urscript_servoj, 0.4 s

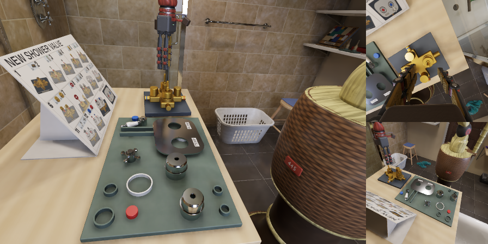R joints 47 32 25 69 1 55 -18, 510 -500 178, 0 1 -100, -49 -87 -1, 56. Torso joints 258. Camera 631 310 372, -23 -83 -51, -97 22 8
servoj([0.8120, 0.5629, 0.4298, 1.1979, 0.0139, 0.9549, -0.3114])
rq_move(148)
set_torso([0.258])

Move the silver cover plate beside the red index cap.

servoj([0.7823, 0.4934, 0.4496, 1.2648, 0.0159, 0.9345, 0.0032])
rq_move(126)
